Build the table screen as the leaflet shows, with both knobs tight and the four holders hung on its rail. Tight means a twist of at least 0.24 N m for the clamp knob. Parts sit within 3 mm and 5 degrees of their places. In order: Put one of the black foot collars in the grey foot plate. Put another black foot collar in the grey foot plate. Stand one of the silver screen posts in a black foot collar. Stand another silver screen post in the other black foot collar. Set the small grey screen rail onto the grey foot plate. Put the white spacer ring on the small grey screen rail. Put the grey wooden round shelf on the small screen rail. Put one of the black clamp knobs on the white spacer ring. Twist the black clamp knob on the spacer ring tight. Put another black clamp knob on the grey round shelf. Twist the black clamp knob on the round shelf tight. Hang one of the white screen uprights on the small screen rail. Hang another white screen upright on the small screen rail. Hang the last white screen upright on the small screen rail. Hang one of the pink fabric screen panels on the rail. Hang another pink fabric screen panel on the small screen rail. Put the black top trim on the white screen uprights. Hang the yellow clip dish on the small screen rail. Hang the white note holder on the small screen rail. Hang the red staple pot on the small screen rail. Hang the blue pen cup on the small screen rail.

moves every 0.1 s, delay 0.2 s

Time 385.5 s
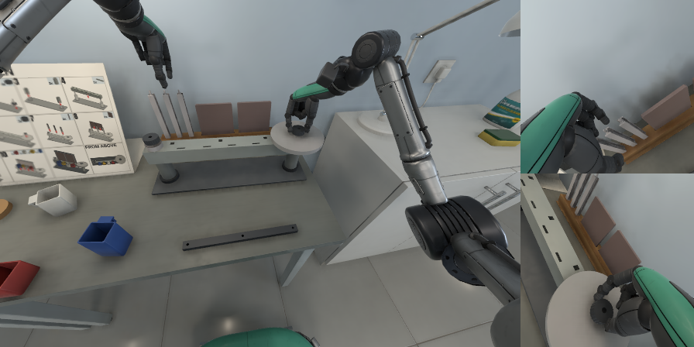C547 R530565355500600500433500574006t498532624i532562626m507545574r490541565l478539559e586568285 L441543372500600500516500401031t515485624i515422625m506457574r490460566l479461560e416530276 E492530

Rt513503499i491496499
Rt513505499i492495499
Rt512507498i493494498
Rt510508498
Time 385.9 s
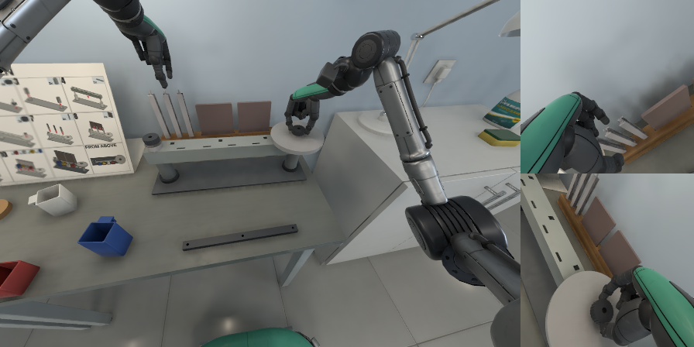C547 R530565355500600500433500574014t504527624i524566626m507545574r490541565l478539559e586568285 L441543372500600500516500401031t515485624i515422625m506457574r490460566l479461560e416530276 E492530

Rt505499500i497502500
Rt503496500i498505500
R499499499t502496500i499505500
Rt495497500i504503500
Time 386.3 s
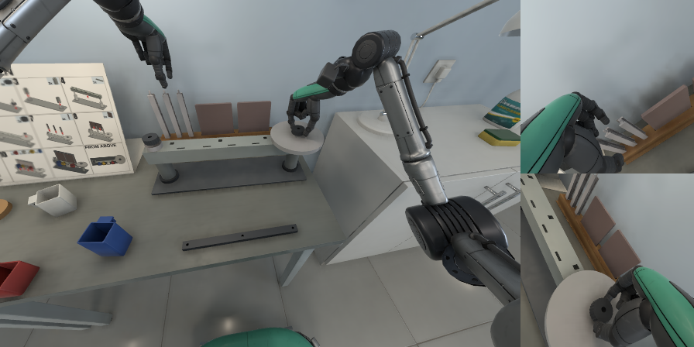C547 R530565355500600500433500574019t514523625i515569626m507545574r490541565l478539559e586568285 L441543372500600500516500401031t515485624i515422625m506457574r490460566l479461560e416530276 E492530

Rt486501500i513499500
Rt481507500i518494500
Rt483510499i515491500
Rt493510499i507491499
